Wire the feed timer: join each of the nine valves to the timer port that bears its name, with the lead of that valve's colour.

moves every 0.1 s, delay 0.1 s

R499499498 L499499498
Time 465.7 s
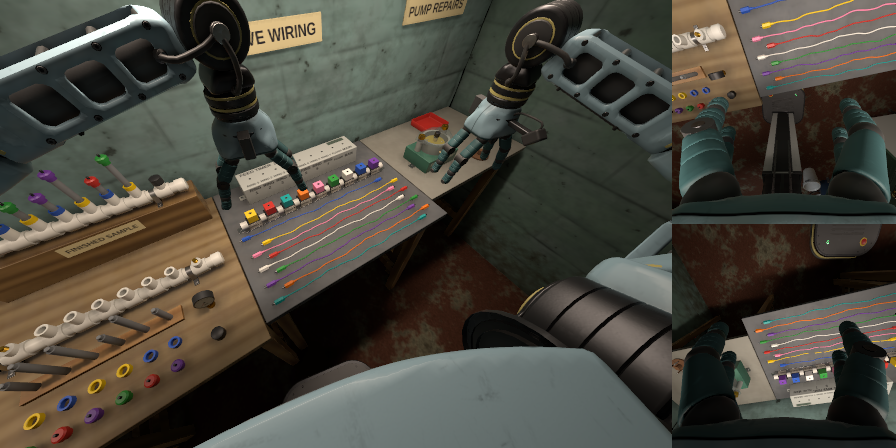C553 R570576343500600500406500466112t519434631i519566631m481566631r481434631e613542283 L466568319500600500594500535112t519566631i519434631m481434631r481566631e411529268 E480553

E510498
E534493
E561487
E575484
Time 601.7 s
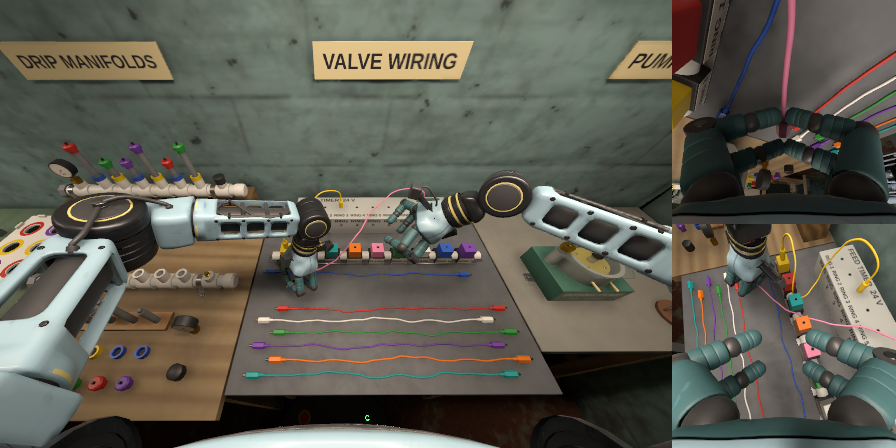C549 R529597322430570517524500597038t519473612i519527612m481527612r481473612e621557257 L472633313475595481557499418001t518508608i519491608m481494608r481507608e417558294 E500549

R500493501504499515500 L512471504504507481500
R501493501504500515500 L514476504504509479500
R501492502504500515500 L516478504505509477500
R501493502503500515500 L516479504505509477500
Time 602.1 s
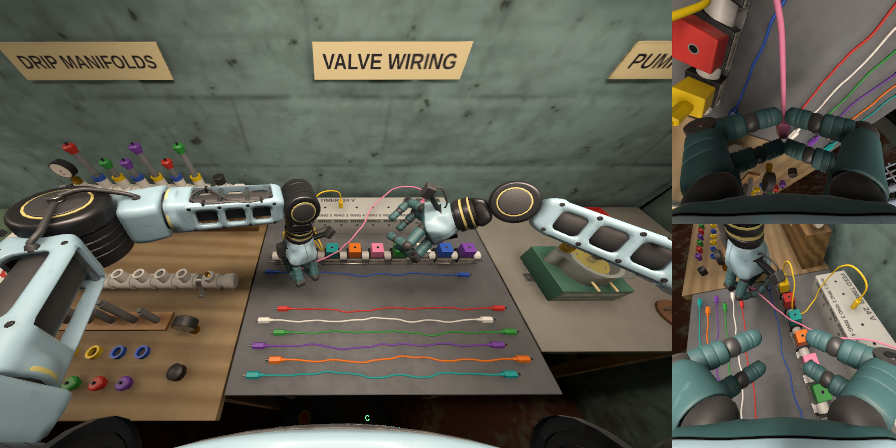C549 R529594323420556519524500597038t519473612i519527612m481527612r481473612e622558253 L476623314493599487549492413001t518508608i519491608m481494608r481507608e410556291 E500549

R500493502503499515500 L516479504505509476500
R500493501504499516500 L516479505505509476500
R500493501504499516500 L516480505505510476500
R500493501504500516500 L516480505505510477500
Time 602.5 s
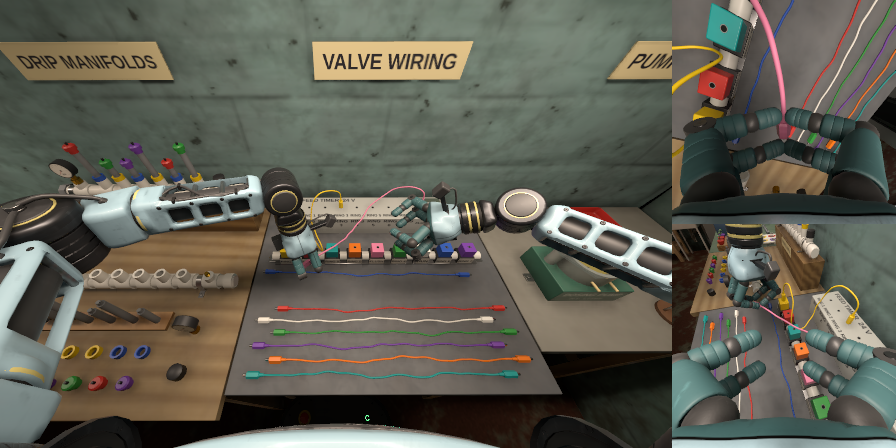C549 R529592324411541520522501597038t519473612i519527612m481527612r481473612e623560251 L483617316518598492537485408001t518508608i519491608m481494608r481507608e403557287 E500549

R500493502504500515500 L516480505506509477500e485506489
R500493502504500515500 L516480505506509476500e486506489
R500493501504499515500 L516480505506509476500
R500493501504499515500e497516499 L516480506505509476500
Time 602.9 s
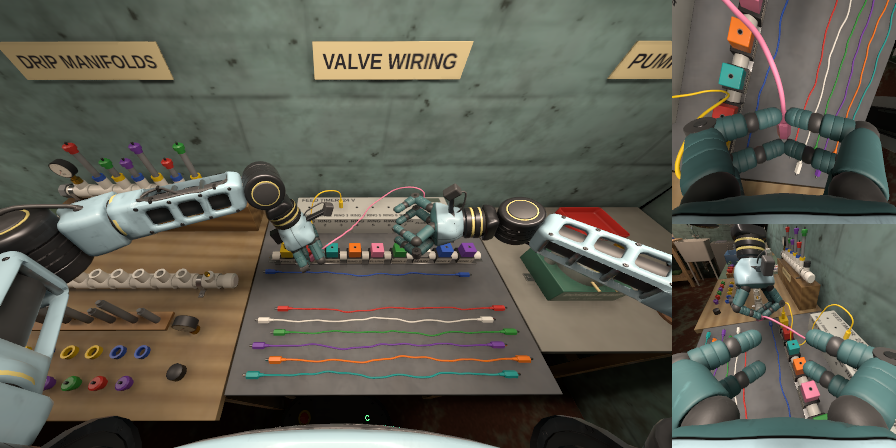C549 R529589324405525521522501598038t519473612i519527612m481527612r481473612e623562250 L489610318542591494523484404001t518508608i519491608m481494608r481507608e398559284 E500549

R499493501504499515500e495524498 L516481505505509476500
R497494501503499514500e494529497 L517480506505509476500
R495495501503500512500e492529499 L517480506506509476500
R491496500502500510500e492526500 L517480505506509476500
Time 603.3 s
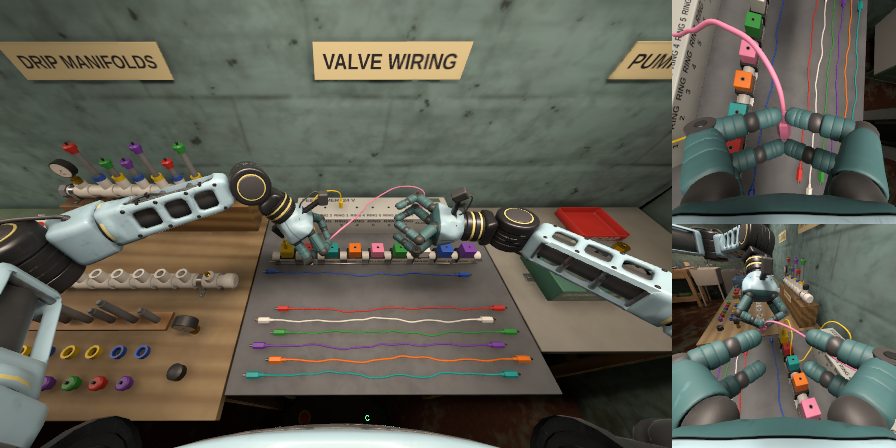C549 R528587325402509520521500598038t519473612i519527612m481527612r481473612e621570249 L495603320563577494508485402001t518508608i519491608m481494608r481507608e396563281 E500549

R488496500502500507500e492522502 L517481505506509476500
R484497500501500505500e492518504 L517481505505509476500
R483498500e492516505 L517481505505509476500
R483499499e492514505 L516482506505509477500
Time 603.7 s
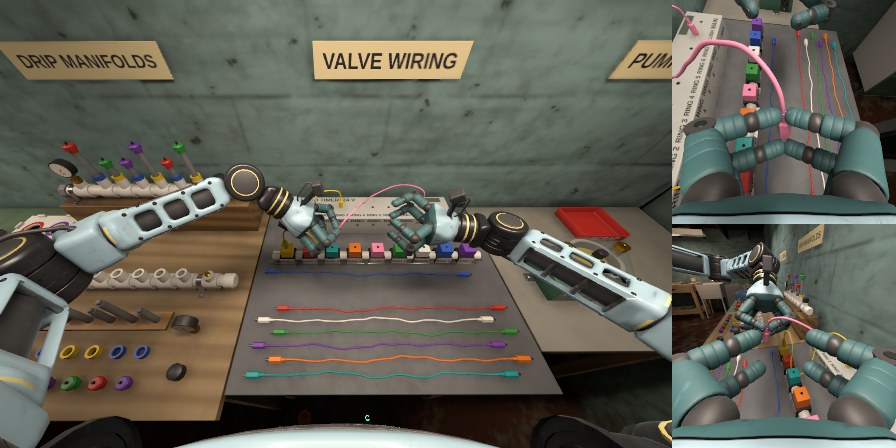C549 R525586326402501521521500598038t519473612i519527612m481527612r481473612e619576250 L501597322580559490495490401001t518508608i519491608m481494608r481507608e397569280 E500549

R485499499e493512505 L515483505505508479500
R488499498e494510504 L513486504504507482500
R491499499e495508503 L509490502503505486500
L506494501
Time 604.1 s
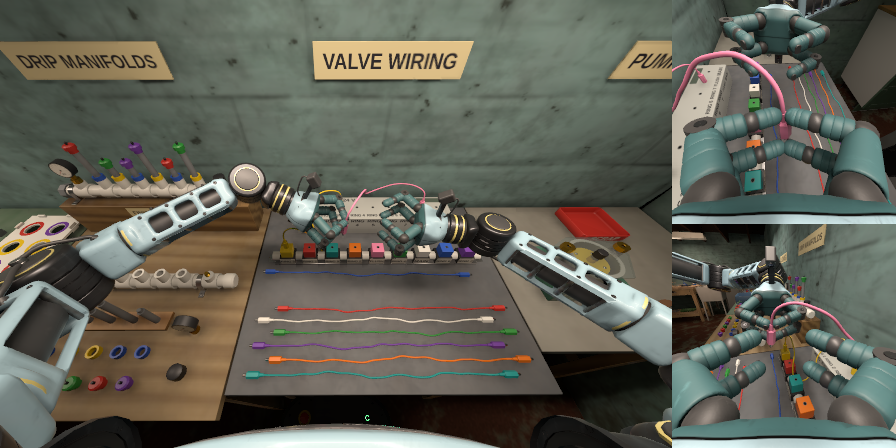C549 R520586326402500521521500598038t519473612i519527612m481527612r481473612e617579251 L506591324590540485484498401001t518508608i519491608m481494608r481507608e401575280 E500549

R497500499
hold
hold
hold
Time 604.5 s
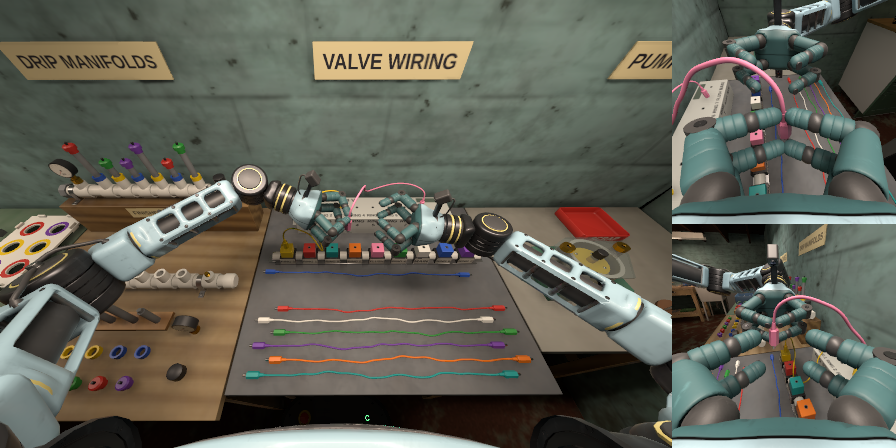C549 R519586326402500521521500598038t519473612i519527612m481527612r481473612e616580251 L507590324592536484483500402001t518508608i519491608m481494608r481507608e401576280 E500549

L499499499
hold
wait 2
R495504498t500508497i500492497m500492497r500508497e496508501
R488509498499500501500t500506497i500492496m500491496r500508496e491516501
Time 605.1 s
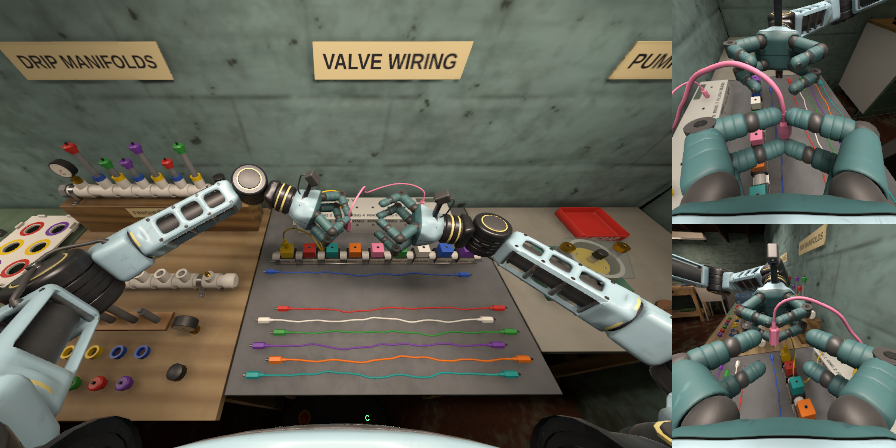C549 R519586326402500521521500598036t519474611i519526612m481526611r481474612e616580251 L507590324592536484483500402001t518508608i519491608m481494608r481507608e401576280 E500549

R479516498498500502500t500501498i500499498m500498498r500501498e484527502
R472520498497500502500t500503499i500497499m500497499r500503499e478533503
R469522497497500502500t500507496i500490494m500490494r500510494e475534503
R469520497t500504500i500497500m500497500r500503500
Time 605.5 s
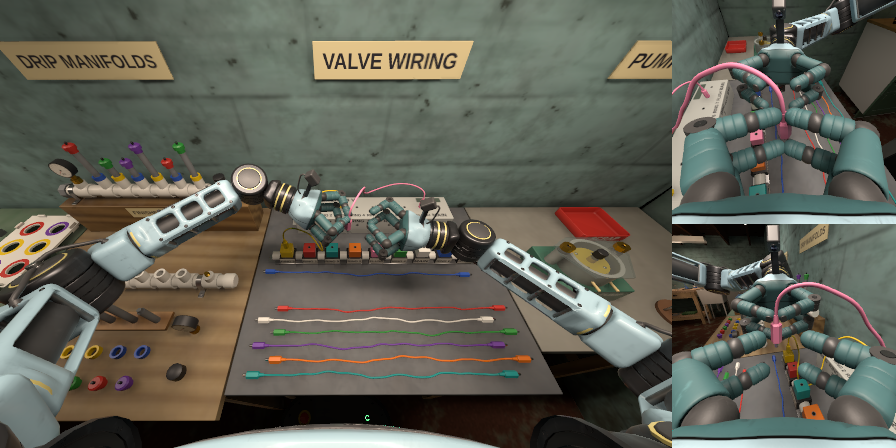C549 R511592325402498520520503598024t519480608i519520609m481520608r481480608e610590252 L507590324592536484483500402001t518508608i519491608m481494608r481507608e401576280 E500549

R473516497t500505498i500492496m500492496r500508496
R477511497t500498502i500503502m500503502r500497502
R483506498m500503502r500497502
R489503499
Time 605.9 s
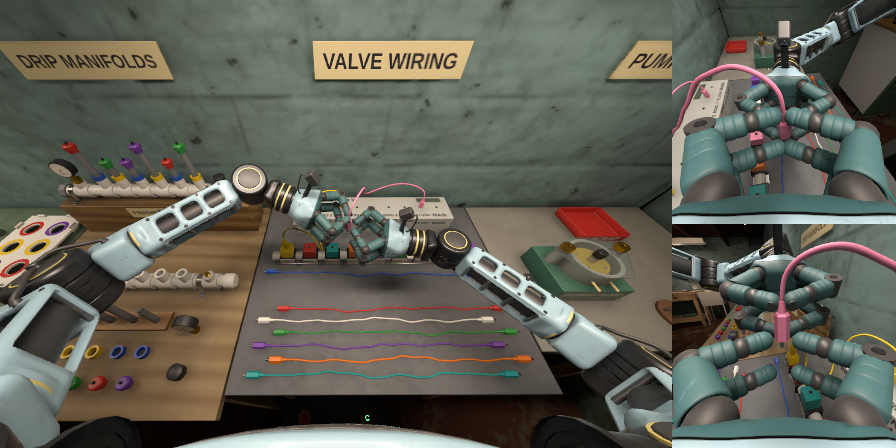C549 R504596325402498520520504598019t519482608i519517608m481517607r481483608e605595253 L507590324592536484483500402001t518508608i519491608m481494608r481507608e401576280 E500549

R494501500
hold
hold
hold
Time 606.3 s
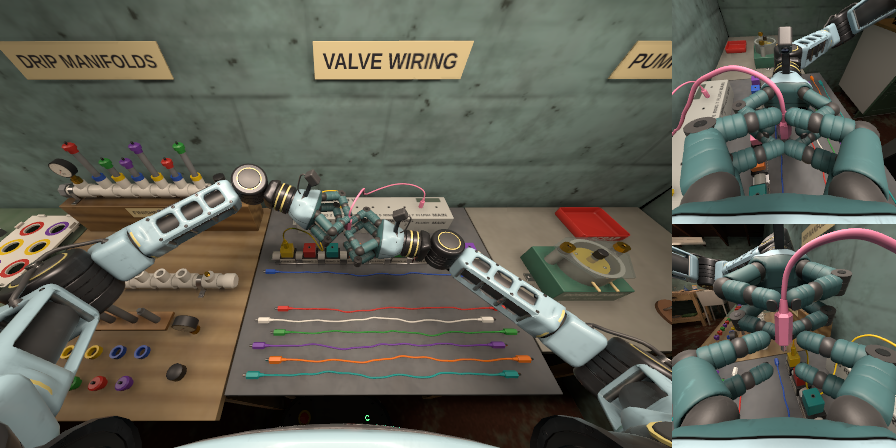C549 R502597325402498520520504598022t519481609i519519609m481519609r481481609e604595254 L507590324592536484483500402001t518508608i519491608m481494608r481507608e401576280 E500549

Rt500505500i500496500m500495500r500505500
hold
Rt500505500i500495500m500495500r500505500
Rt500505500i500495500m500495500r500505500
Rt500505500i500496500m500495500r500505500
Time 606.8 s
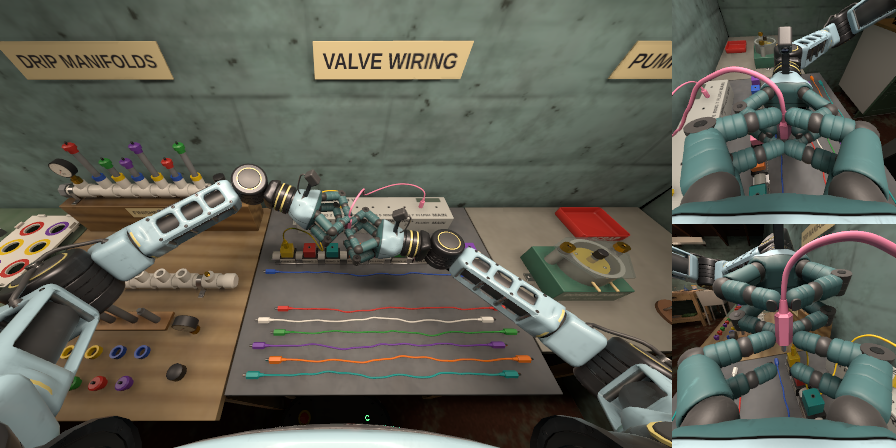C549 R502597325402498520520504598012t519486609i519514609m481513609r481486609e604595254 L507590324592536484483500402001t518508608i519491608m481494608r481507608e401576280 E500549

Rt499500500i500500501m500495500r500505500
Rt500499500i500501500m500495500r500505500
Rm500495500r500505500 Lm500503499
Rm500495500r500505500
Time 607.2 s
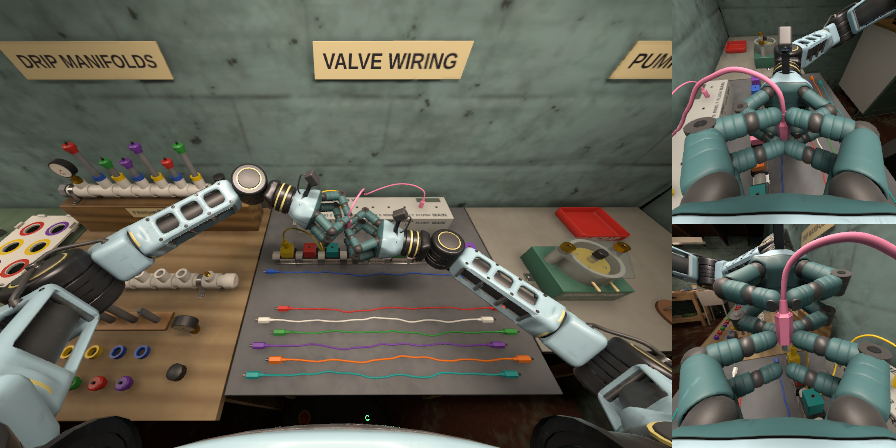C549 R502597325402498521520504598012t519486610i519515609m481508609r481492609e604595254 L507590324592536484483500402001t518508608i519491608m481494608r481506608e401576280 E500549

Rt500503497i500495497m500497497r500503497
Rm500498497
Rt500504498i500495498m500498497r500503497
hold
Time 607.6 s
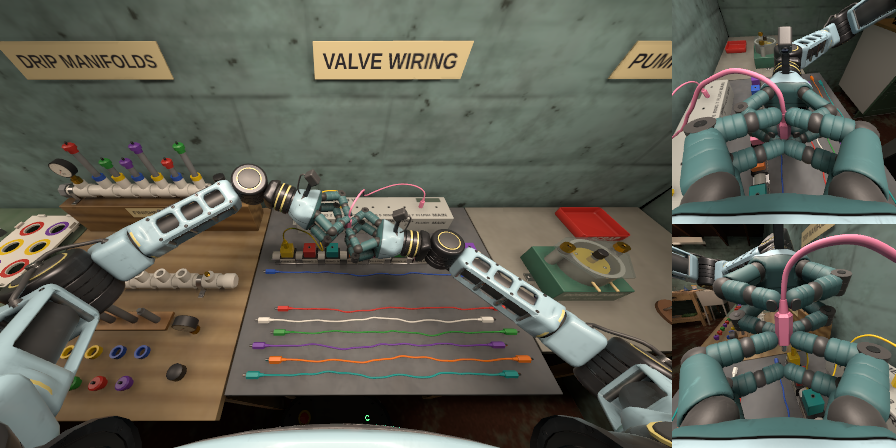C549 R502597325402498520520504598009t519488608i519513608m481506608r481493608e604595254 L507590324592536484483500402001t518508608i519491608m481494608r481507608e401576280 E500549

Rt500502500r500502499
hold
Ri500496498
hold
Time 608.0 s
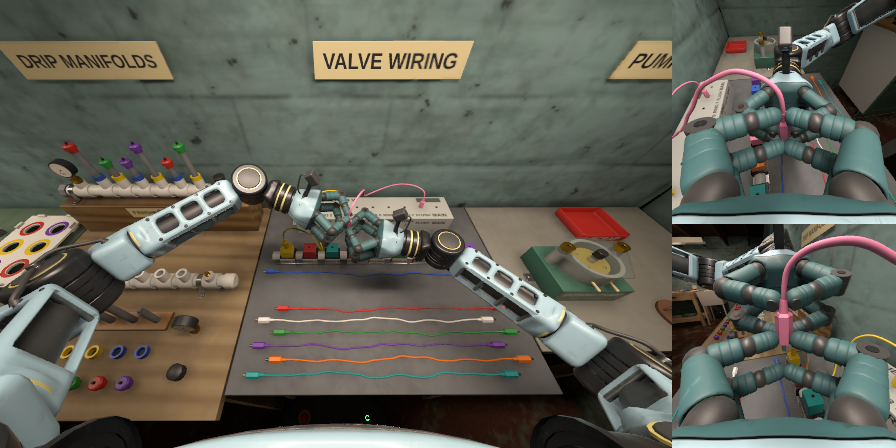C549 R502597325402498520520504598008t519488609i519513609m481506608r481494608e604595254 L507590324592536484483500402001t518508608i519491608m481494608r481507608e401576280 E500549

Lt500499500i500502499m500501499r500498499
Lt500504500i500497500m500495500r500504500
Lt500509501i500492501m500489501r500510501
Lt500510501i500491501m500488501r500512501
